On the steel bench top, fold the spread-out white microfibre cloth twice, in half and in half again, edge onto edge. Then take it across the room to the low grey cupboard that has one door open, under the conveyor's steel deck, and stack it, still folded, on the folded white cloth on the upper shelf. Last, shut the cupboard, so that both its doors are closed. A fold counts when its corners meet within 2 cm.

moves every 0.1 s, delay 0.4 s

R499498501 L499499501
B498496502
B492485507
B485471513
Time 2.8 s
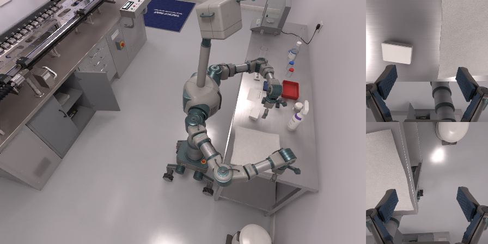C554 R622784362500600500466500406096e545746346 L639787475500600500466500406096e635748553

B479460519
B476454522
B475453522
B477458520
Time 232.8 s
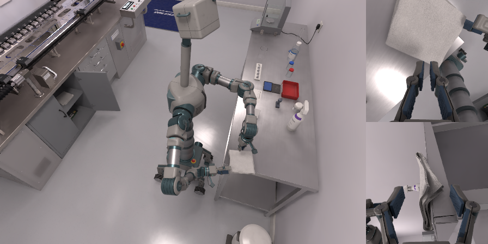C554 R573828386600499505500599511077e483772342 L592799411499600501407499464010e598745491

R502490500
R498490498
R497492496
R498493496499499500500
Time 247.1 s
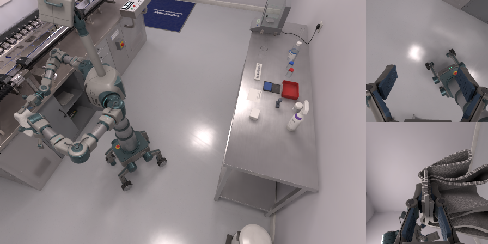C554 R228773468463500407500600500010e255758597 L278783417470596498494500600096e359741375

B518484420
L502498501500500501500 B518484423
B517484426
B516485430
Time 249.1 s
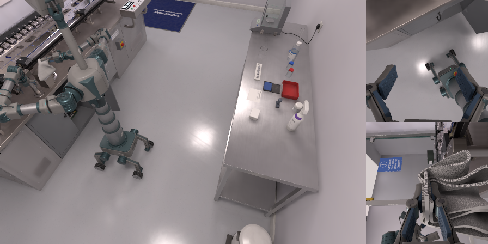C554 R214773598406500465500600500010e327758664 L210783527479595521570500572096e233741437

hold
hold
hold
hold
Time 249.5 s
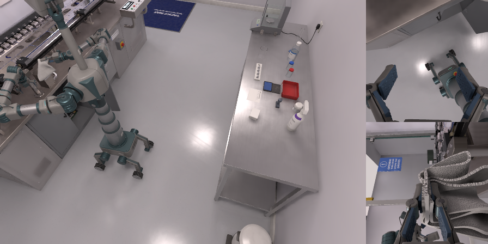C554 R214773597406500465500600500010e327758664 L210783526478595521570500572096e233741437

hold
hold
R501498498
hold
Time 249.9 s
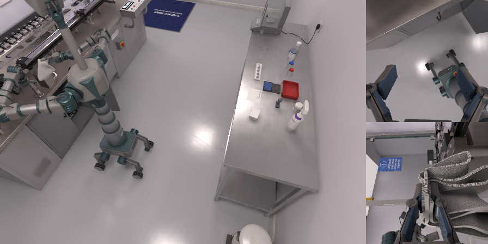C554 R214773597406500465500600500010e327758664 L210783526478595521570500572096e233741437

hold
hold
R501499499
R501500499500501500500
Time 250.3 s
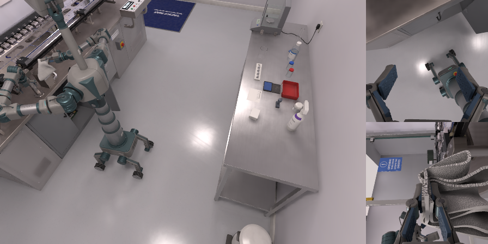C554 R214773597406500465500600500010e327758664 L210783526478595521570500572096e233741437

R501503500e500506500
R502506501500502499500e501511499
R502508503500503499500e503515499
R503510505499504498500e504514499
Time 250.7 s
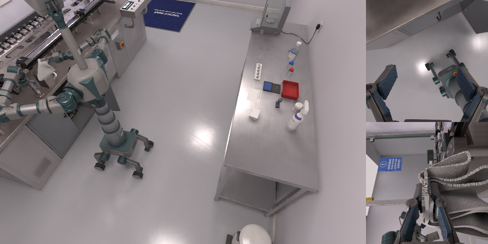C554 R214773597406500465500600500010e327758664 L210783526478595521570500572096e233741437

R503512506499505498500e503515498
R504512508500505498500e506516498
R505514509501505497500e508516498
R506514510501505497500e509514498
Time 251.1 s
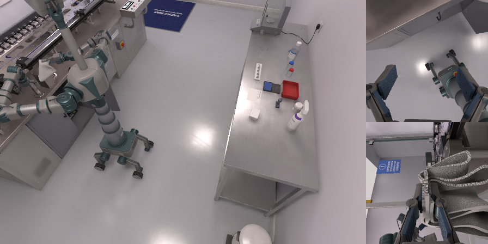C554 R214776598406501467501600500010e328762663 L210783526478595521570500572096e233741437

R506513510501505497500e509513498
R505512510501505497500e507511498
R505510508501504497500e506509498
R504508506501503498500e504507498
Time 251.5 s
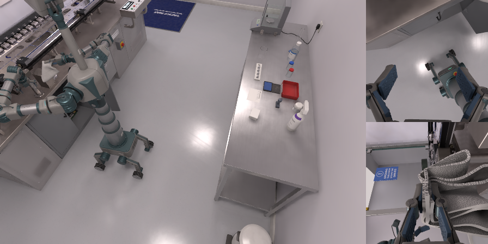C554 R215782602404505474505600500010e332768663 L210783526478595521570500572096e233742437

R503504503501502498500e502504499
R502500501
R502499499
hold
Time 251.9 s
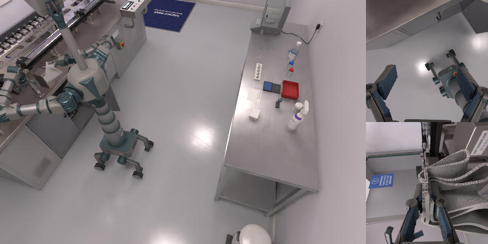C554 R217788607402510481510600500010e336772662 L210783526478595521570500572096e233741437

hold
hold
hold
R500498500499501502500
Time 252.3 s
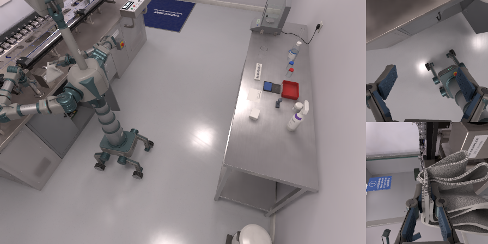C554 R218790608402511483511599501010e337773662 L210783526478595521570500572096e233741437

R500498501497501505500
R500498502497501506500
R500498502497501506500
hold
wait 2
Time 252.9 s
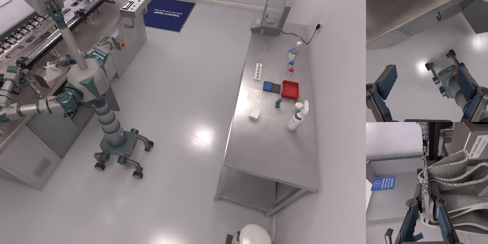C554 R218790609402506483507600498010e337775661 L210783526478595521570500572096e233741437

hold
hold
hold
hold
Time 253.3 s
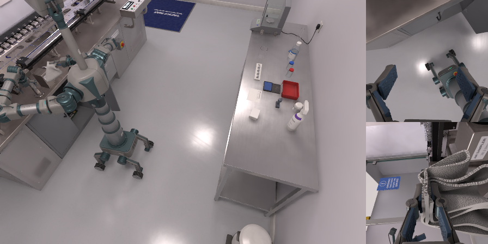C554 R217789610401502484503600496010e338778661 L210783526478595521570500572096e233741437

hold
hold
hold
L495499480
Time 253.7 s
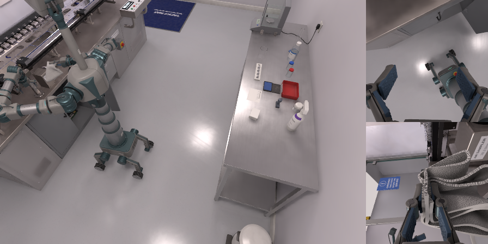C554 R217790610401502484503600496010e338778661 L210783526478595521570500572096e233741437

L490499461
L488498453
R501498497500501501500 L488498454
L488499455
L488499456
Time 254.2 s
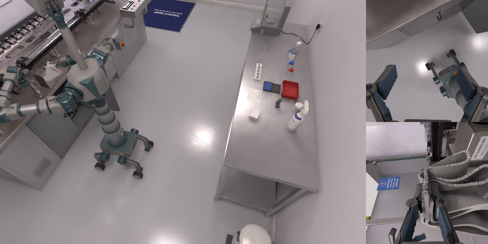C554 R217790610401502484503600496010e338778661 L209783524478595521570500572096e234742434

L488499457
L489499460
L493499474
hold
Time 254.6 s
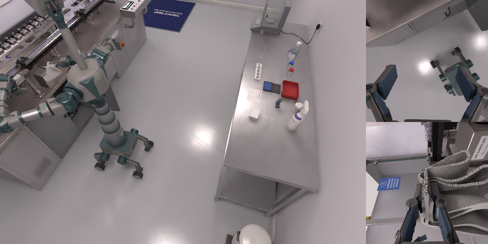C554 R217790609401501484502600496010e338778660 L203783504478595521570500572096e242744419

hold
hold
hold
hold
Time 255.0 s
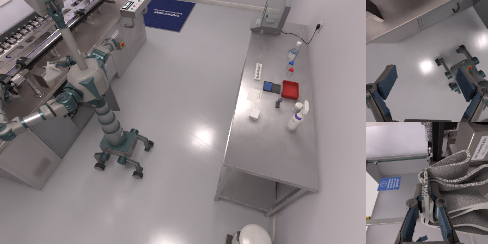C554 R217790609401501484502600496010e338778660 L199783488478595522570500572096e249746409

L502498501
hold
hold
hold
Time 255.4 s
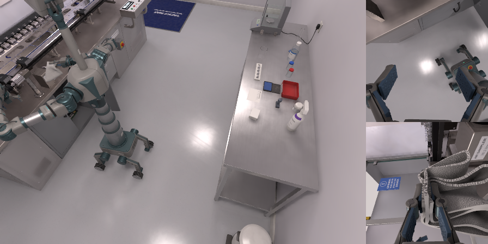C554 R217790609401501484502600496010e338778660 L198783488478595521570500572096e249746409

hold
hold
hold
hold
